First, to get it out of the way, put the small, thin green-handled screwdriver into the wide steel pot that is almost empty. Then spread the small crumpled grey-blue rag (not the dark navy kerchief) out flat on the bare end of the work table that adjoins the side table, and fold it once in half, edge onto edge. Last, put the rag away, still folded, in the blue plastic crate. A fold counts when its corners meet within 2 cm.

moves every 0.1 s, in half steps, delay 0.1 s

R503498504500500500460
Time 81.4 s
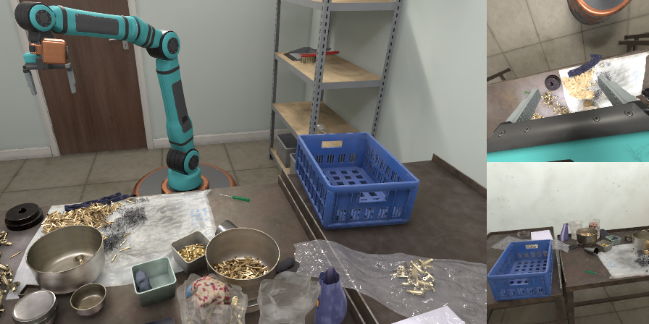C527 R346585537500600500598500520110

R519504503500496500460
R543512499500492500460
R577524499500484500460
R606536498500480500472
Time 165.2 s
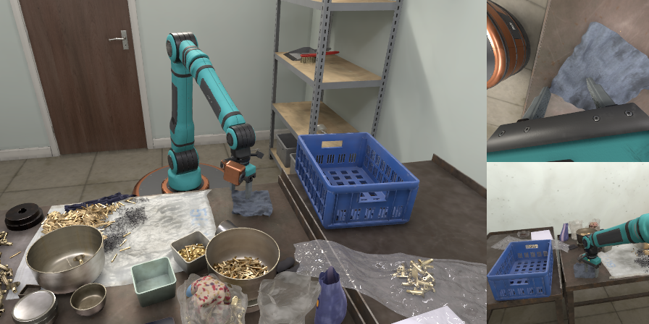C527 R500677533499600500574501432070

R514406487501456498500
R520426479501426498500
R524446474501404498500
R528456472500396500500
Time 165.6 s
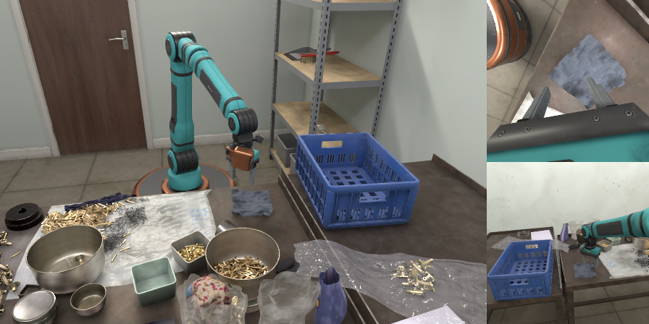C527 R503663530499600500592501460070

R527462473500404500500
R523468476499420497500
R514478485499448497500
R506488492501472498500
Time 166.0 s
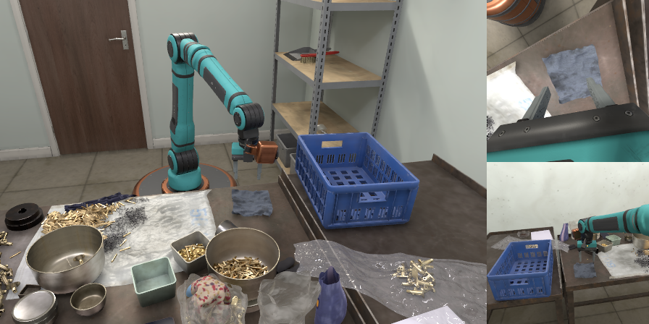C527 R507658526500600500600500507070

hold
R500498500500498500500
R497498501
hold
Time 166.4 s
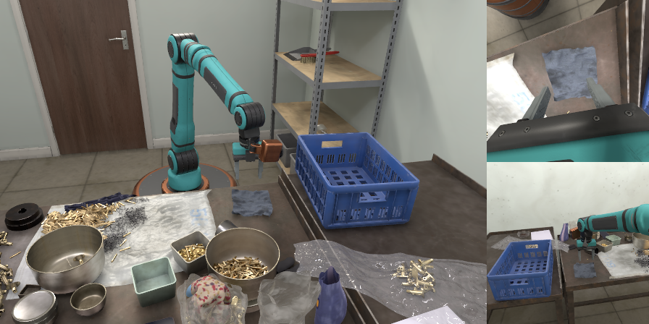C527 R507658526500600500599500512070

R489506499500502500460
R474524489500504500460
R458544481500508500460
R444562474500512500500
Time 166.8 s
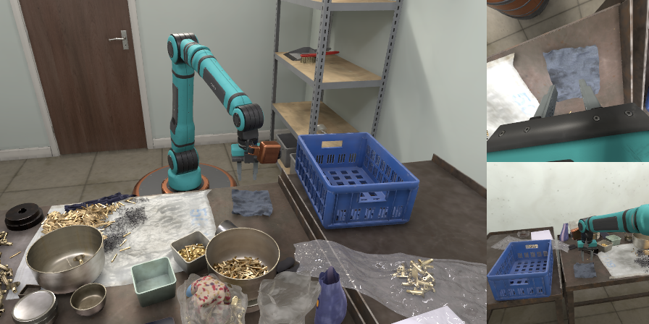C527 R504661524500600500600500510024

R444568474500512500500
R455566479
R469562486498506499500
R483562494
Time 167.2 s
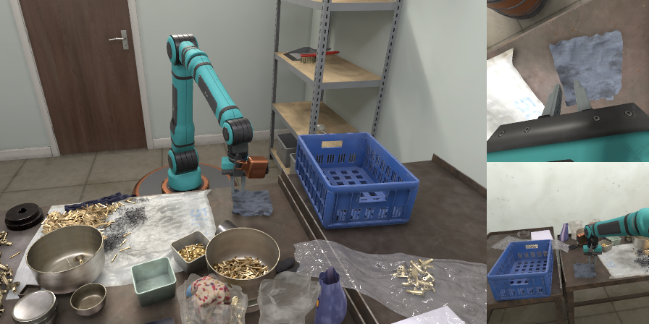C527 R497672520500600500600500504024

R491558500
R496554500
R497540501
hold
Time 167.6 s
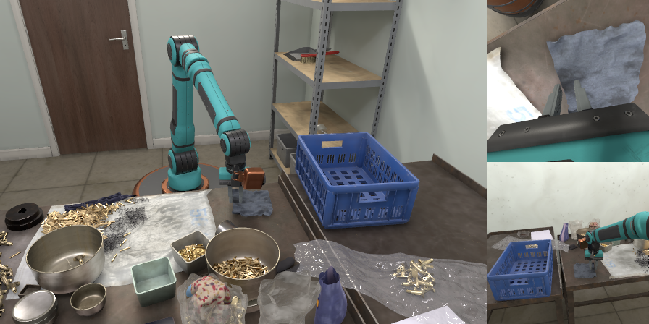C527 R496682520500600500600500503024

R499508502
hold
hold
R499502502502500501495
hold
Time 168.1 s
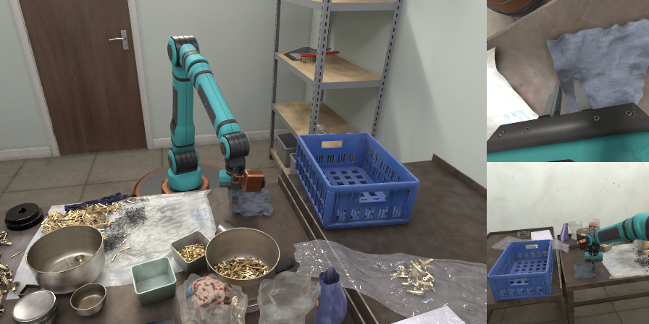C527 R496683520500600500600500503024

R499502502500500500495
hold
R497502501500500500495
hold
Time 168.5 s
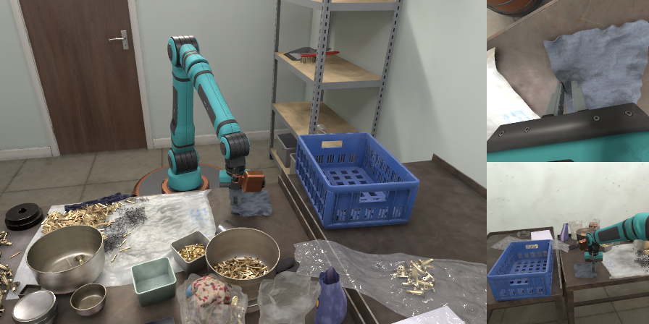C527 R496683520501600500600499503011

R497502501499500502497
hold
R499502502499500502497
hold
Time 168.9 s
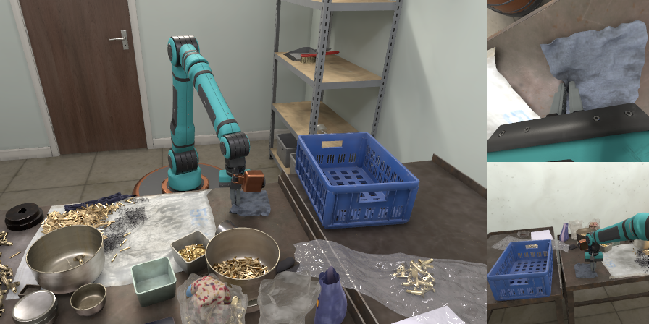C527 R496683520500600499600500503002

hold
hold
R499502502500500500497
hold
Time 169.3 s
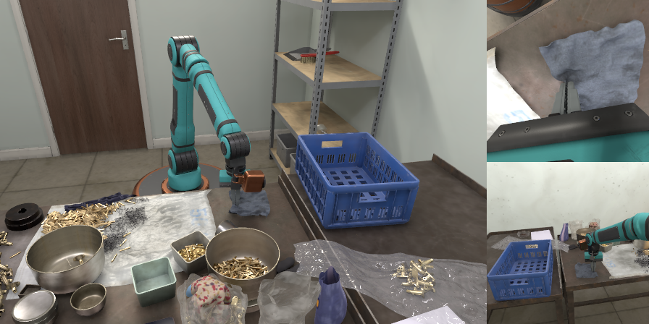C527 R496683520500600500600500503002

hold
R520500506500494500505
R542500510500490500500
R562498514500486500500
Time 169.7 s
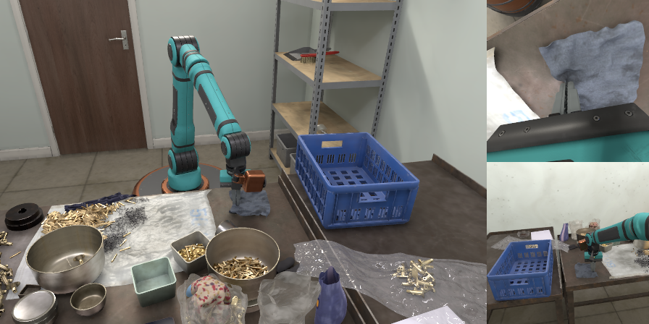C527 R497683520500600500600500505002

R569496515500486500500
R571496516500484500500
R571492516501484498500
R569484515501484498500
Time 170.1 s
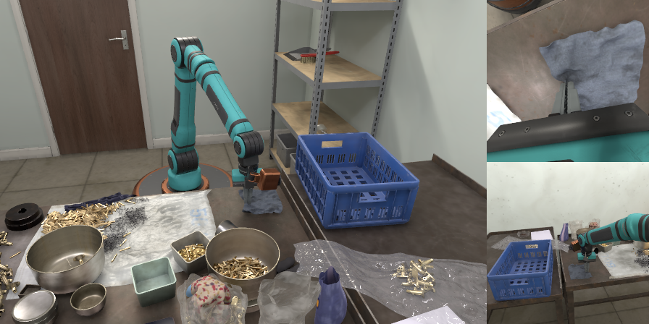C527 R509682522499600500599501514002

R563472512501486494500
R553452511503492490500
R545434509504496484500
R550428512506498476500
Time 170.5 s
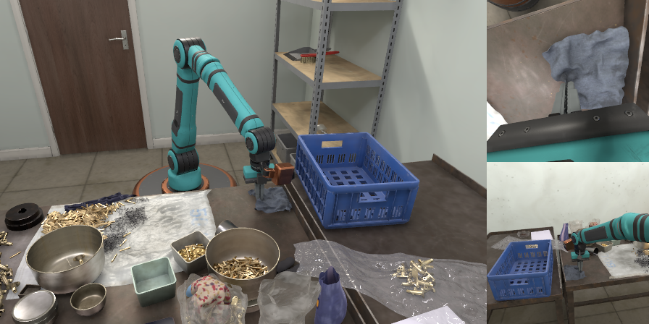C527 R519676524503600501598497520002

R562438516506500467500
R576464519507500463500
R582492519507500465500
R579508518507500472500
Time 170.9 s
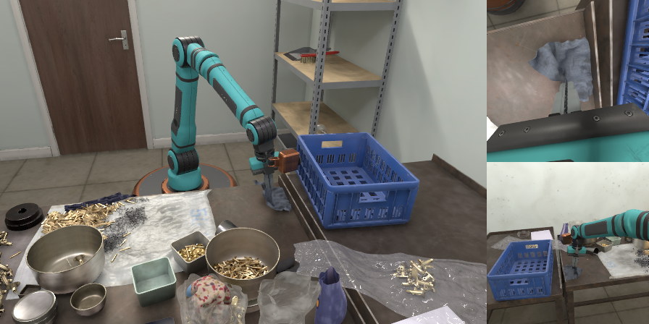C527 R529669526519598504596481520002

R568514517506500480500
R560512515
R552508513502500492500
R536506509500500496500
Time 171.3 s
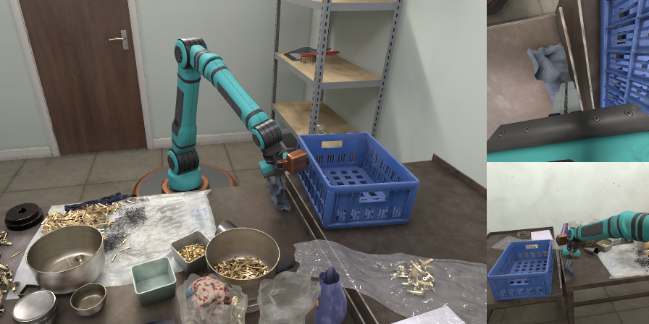C527 R541672529529595506594470519002

R518502505
hold
hold
hold
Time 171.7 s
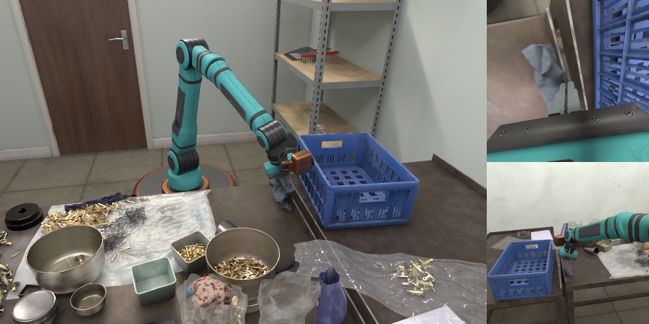C527 R544672529530595506593469519002

hold
hold
hold
hold
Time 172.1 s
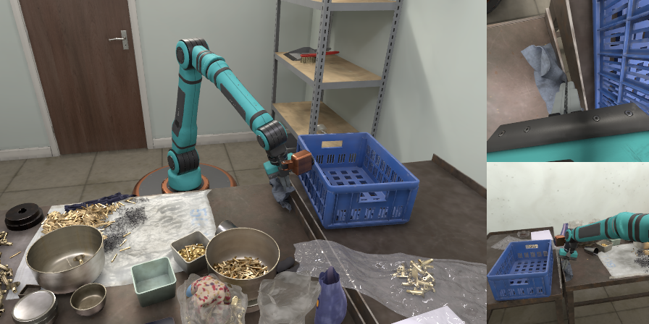C527 R544672529530595506593469519002

R481504497499500506500
R464512495496500512500
R449522490494500520500
R445526490494500524500
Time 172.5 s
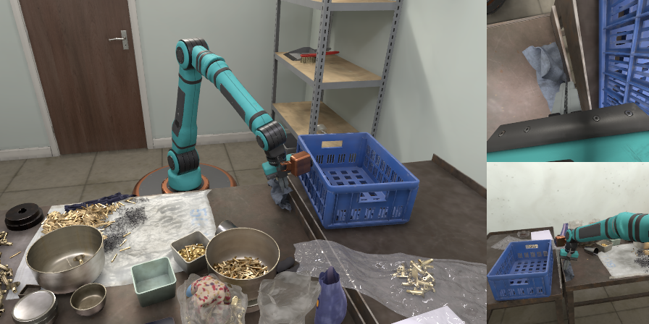C527 R541674529527596505594473519002

R451530491495500527500
R459528492494500524500
R473518495495500518500
hold
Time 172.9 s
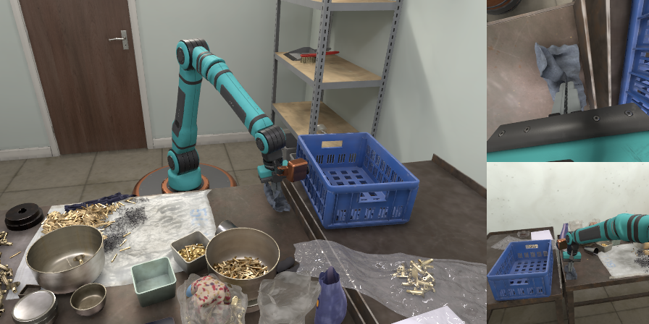C527 R533679527512599502597488520002

hold
hold
hold
hold
R499498502500500500522
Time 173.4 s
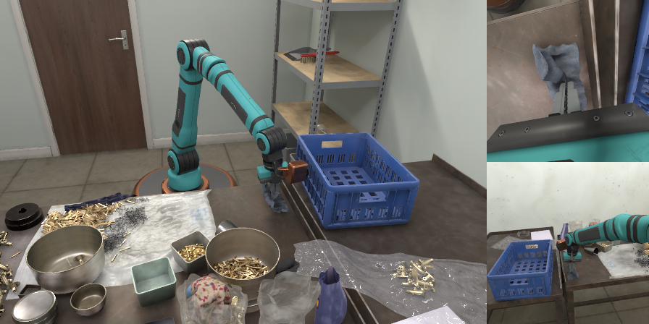C527 R532679527510599502597489520002

hold
hold
hold
hold
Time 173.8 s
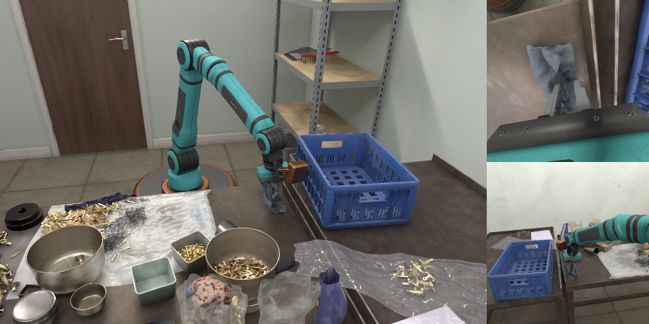C527 R532680527510599502597490520024

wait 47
R497478501
R495458502
R492442503
R487436503
